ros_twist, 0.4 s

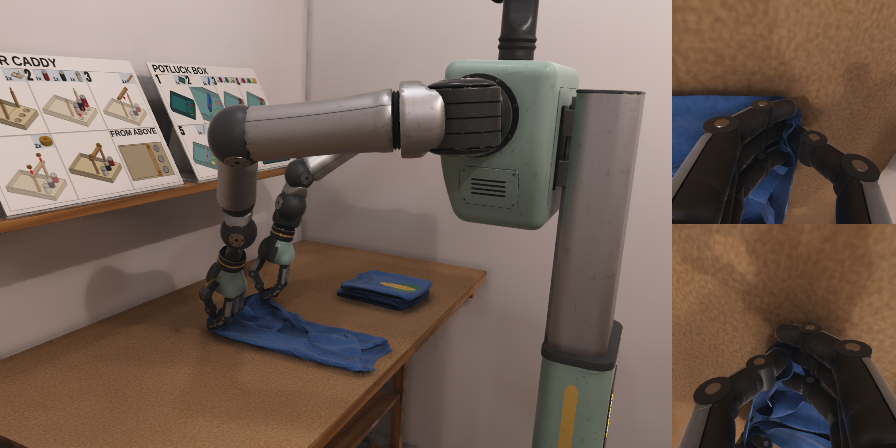R 643 -84 844, 23 14 -96, -90 -34 -26, 0, tips 0 -5 143, 23 3 144, 0 12 147, -23 3 144. L 644 101 836, 34 -11 -93, 94 4 34, 0, tips 0 10 144, 23 0 145, 0 -8 148, -23 0 146. Base. Camera -193 1138 1363, 45 -86 -22, -88 -47 4

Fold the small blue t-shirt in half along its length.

right_twist: {linear: {x: 0.018, y: -0.004, z: -0.007}, angular: {x: 0.00, y: -0.08, z: -0.08}}
right_gripper: {position: 0.000}
right_thumb: {thumb_x: 0.000, thumb_y: 0.000, thumb_z: 0.000}
right_index: {index_x: 0.000, index_y: 0.000, index_z: 0.000}
right_middle: {middle_x: 0.000, middle_y: 0.000, middle_z: 0.000}
right_ring: {ring_x: 0.000, ring_y: 0.000, ring_z: 0.000}
left_twist: {linear: {x: 0.000, y: 0.000, z: 0.000}, angular: {x: 0.00, y: 0.00, z: 0.00}}
left_gripper: {position: 0.000}
left_thumb: {thumb_x: 0.000, thumb_y: 0.000, thumb_z: 0.000}
left_index: {index_x: 0.000, index_y: 0.000, index_z: 0.000}
left_middle: {middle_x: 0.000, middle_y: 0.000, middle_z: 0.000}
left_ring: {ring_x: 0.000, ring_y: 0.000, ring_z: 0.000}
cmd_vel: {linear: {x: 0.000, y: 0.000}, angular: {z: 0.000}}
